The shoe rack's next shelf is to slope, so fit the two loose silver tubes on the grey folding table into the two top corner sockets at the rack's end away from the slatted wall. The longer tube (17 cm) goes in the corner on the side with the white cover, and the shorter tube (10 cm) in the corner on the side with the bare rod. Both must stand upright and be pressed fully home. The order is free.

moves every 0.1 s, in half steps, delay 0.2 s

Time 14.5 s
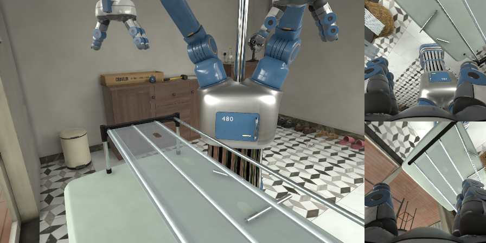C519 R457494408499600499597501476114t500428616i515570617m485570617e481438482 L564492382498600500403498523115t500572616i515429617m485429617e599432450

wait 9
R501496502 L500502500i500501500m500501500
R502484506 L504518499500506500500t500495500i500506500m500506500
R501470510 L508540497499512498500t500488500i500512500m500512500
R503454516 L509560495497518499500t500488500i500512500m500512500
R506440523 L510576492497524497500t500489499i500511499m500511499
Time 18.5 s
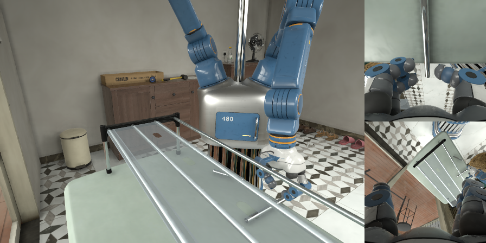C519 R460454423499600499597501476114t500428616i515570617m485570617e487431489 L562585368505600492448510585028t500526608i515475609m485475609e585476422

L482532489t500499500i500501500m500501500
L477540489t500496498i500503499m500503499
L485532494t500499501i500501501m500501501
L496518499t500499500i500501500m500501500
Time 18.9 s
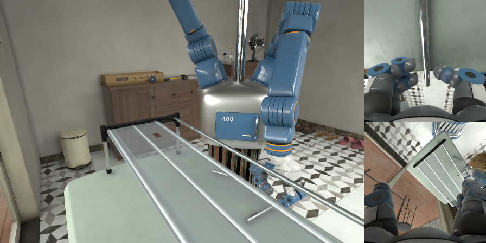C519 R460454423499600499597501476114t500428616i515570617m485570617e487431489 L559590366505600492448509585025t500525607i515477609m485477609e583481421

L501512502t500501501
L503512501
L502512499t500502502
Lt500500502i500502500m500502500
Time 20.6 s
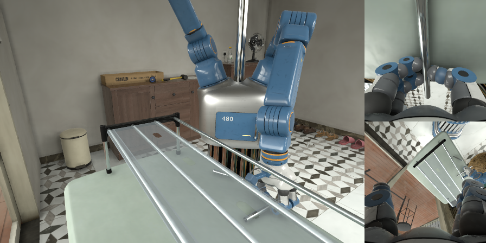C519 R460454423499600499597501476114t500428616i515570617m485570617e487431489 L558595366504600492448509585006t500515605i515487609m485487609e582487420

L505482503
L506480504t500492495i500510493m500510493
L509478508t500491493m500510492
L508486506
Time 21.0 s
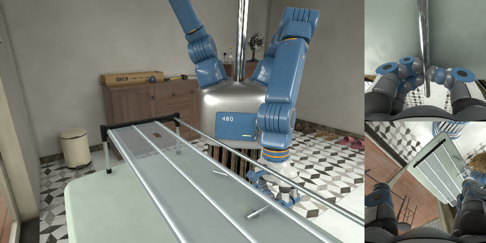C519 R460454423499600499597501476114t500428616i515570617m485570617e487431489 L558592366505600492448510585003t500513604i515488609m485488609e583485420

hold
hold
hold
L510482505499500503500
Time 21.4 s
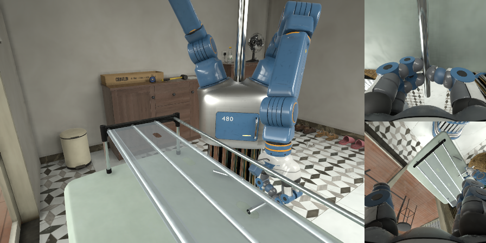C519 R460454423499600499597501476114t500428616i515570617m485570617e487431489 L560590367505600492448510585003t500513605i515488609m485488609e584481421

L521464512497500505500
L527448516496500508500
L527436518497502509500
L518422517494502515500
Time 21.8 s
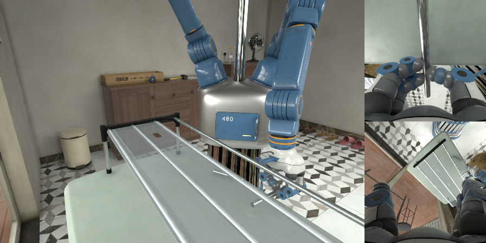C519 R460454423499600499597501476114t500428616i515570617m485570617e487431489 L563585368502599490448509585003t500513605i515488609m485488609e586476421

L508412516492502520500
L492408515489504525500
L480406511487504530500
L474402511487504532500
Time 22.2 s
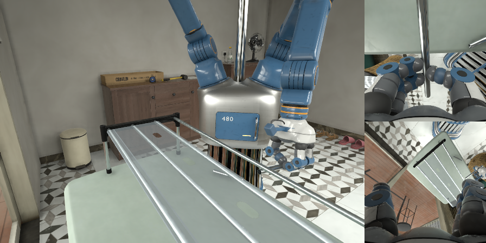C519 R460454423499600499597501476114t500428616i515570617m485570617e487431489 L565567372489598484449508585002t500513605i515488609m485488609e597459426

L473396513489504531500
L470398510487504530500
L463406508487504530500
L446418514487504532500
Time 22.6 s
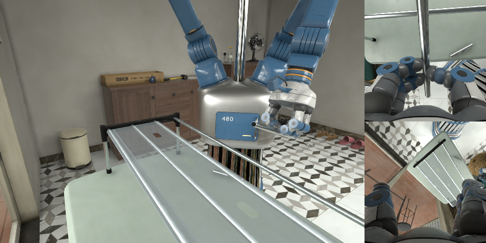C519 R460454423499600499597501476114t500428616i515570617m485570617e487431489 L560545375466591475450505586002t500513605i515488609m485488609e611446435

L429432520487504532500
L415454524487504530500
L408474527487504530500
L404490530489504529500
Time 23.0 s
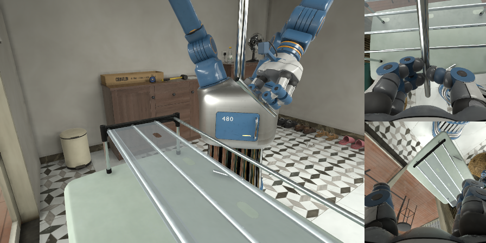C519 R461454423499600499597501476114t500428616i515570617m485570617e487431489 L546528378446577467451503587002t500513605i515488609m485488609e619440441

L403500532490504527500
L402504535489504525500
L401504537489504525500e444524478
L402504535489504525500e438526478
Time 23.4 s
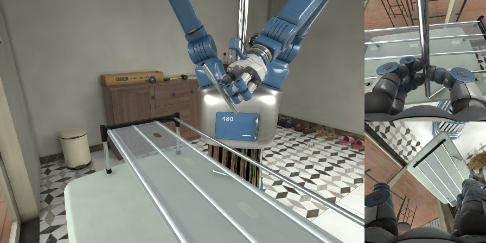C519 R461454423499600499597501476114t500428616i515570617m485570617e487431489 L525526384430562463454501589003t500513605i515488609m485488609e615443437

L401502531489502523500e439534476
L399502532489502523500e437540477
L399504533489504525500e432546480
L398504534489504525500e429550484
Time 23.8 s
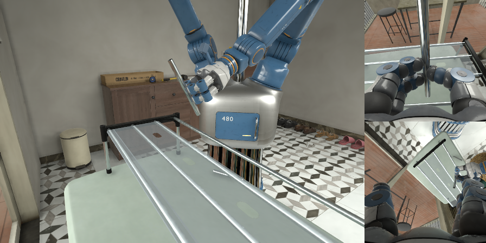C519 R460454423499600499597501476114t500428616i515570617m485570617e487431489 L502527391420545460455500590003t500513605i515488609m485488609e602449432

L398504536489502525500
L398506536489502525500
L399508533489504523500
L403506532487504525500
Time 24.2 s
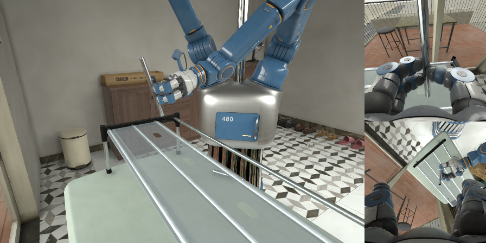C519 R460454423499600499597501476114t500428616i515570617m485570617e487431489 L480528399413526459457499590003t500513605i515488609m485488609e586460428

L406506533488504527500t500490492i500510492
L408510533491502522500
L412516527492502515500
L421520522
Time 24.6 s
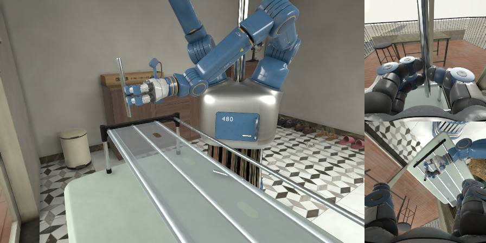C519 R460454423499600499597501476114t500428616i515570617m485570617e487431489 L458530406408506460460500592003t500513605i515488609m485488609e570477428

L432520518499500503500
L449516513
L467514509
L485508505
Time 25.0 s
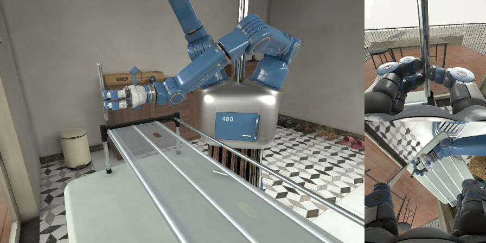C519 R460454423499600499597501476114t500428616i515570617m485570617e487431489 L441534410408500460460500592003t500513605i515488609m485488609e556490434

hold
hold
L501502496
L501508491
L501508496
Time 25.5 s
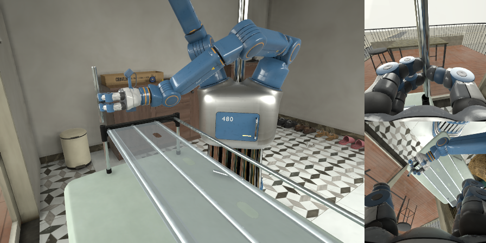C519 R460454423499600499597501476114t500428616i515570617m485570617e487431489 L438535411408500460460500592003t500513605i515488609m485488609e552493437

L500506500
hold
hold
hold
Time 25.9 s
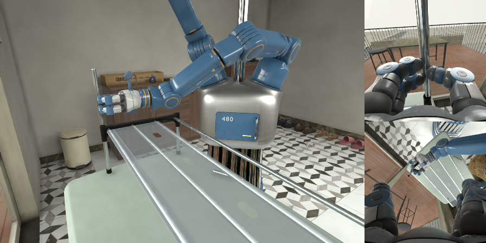C519 R460454423499600499597501476114t500428616i515570617m485570617e487431489 L438537410408500461461500592003t500513605i515488609m485488609e552495437

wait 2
L502500499
L501500497
hold
L500502500
hold
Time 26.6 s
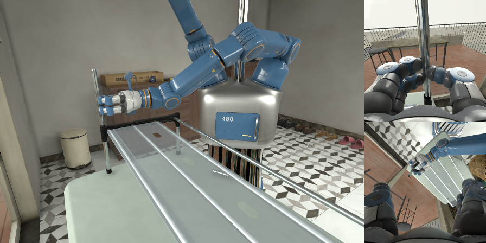C519 R460454423499600499597501476114t500428616i515570617m485570617e487431489 L438537410408500460460500592003t500513605i515488609m485488609e553495437

L503500501
hold
L500498500
hold
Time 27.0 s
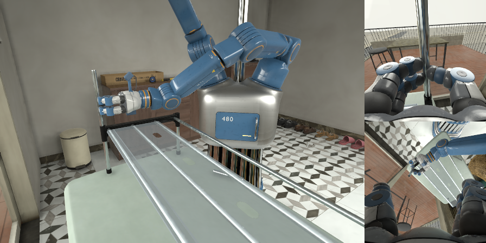C519 R460454423499600499597501476114t500428616i515570617m485570617e487431489 L438538410408500460460500592003t500513605i515488609m485488609e553495437

L499500503
hold
hold
hold
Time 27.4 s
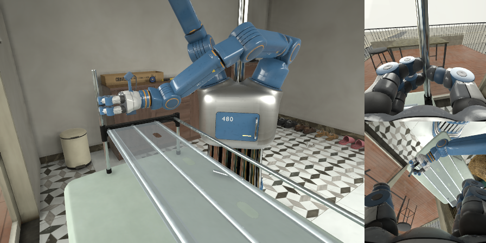C519 R460454423499600499597501476114t500428616i515570617m485570617e487431489 L438538410408500460460500592003t500513605i515488609m485488609e552495437

L500500500
L501500497
hold
L500500500
L501500502
hold
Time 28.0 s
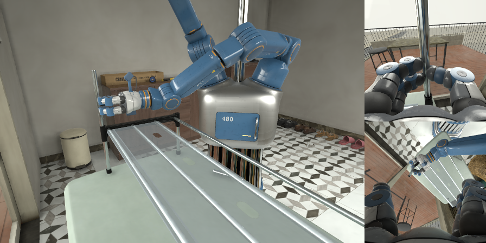C519 R460454423499600499597501476114t500428616i515570617m485570617e487431489 L438538409408500460460500592003t500513605i515488609m485488609e553495437

hold
hold
Lt500489491m500510493
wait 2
L501498502
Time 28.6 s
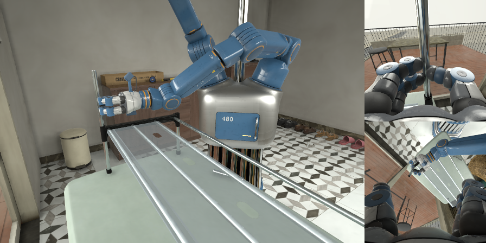C519 R460454423499600499597501476114t500428616i515570617m485570617e487431489 L438538409408500460460500592003t500513605i515488609m485488609e553495437

L501496502
L501494502
hold
hold
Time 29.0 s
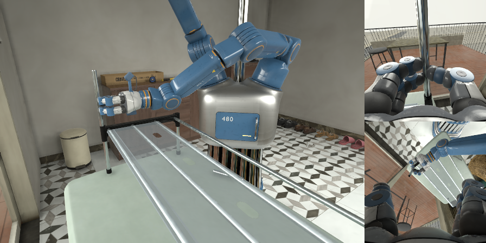C519 R460454423499600499597501476114t500428616i515570617m485570617e487431489 L438538409408500460460500592002t500513605i515488609m485488610e553495437

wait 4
L500500500
L500502500
hold
L500502500
hold
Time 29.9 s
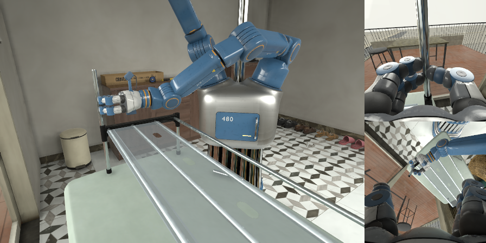C519 R460454423499600499597501476114t500428616i515570617m485570617e487431489 L438538410408500460460500592002t500513605i515488609m485488610e553495437

hold
L500500500
L500502500
hold
hold
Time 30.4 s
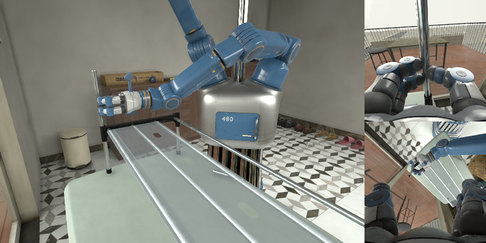C519 R460454423499600499597501476114t500428616i515570617m485570617e487431489 L438538409408500460460500592002t500513605i515488609m485488610e553495437

L501502502
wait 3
L501502502
hold
L501502502
hold
hold
L501504502
hold
L501506502
hold
L501506502
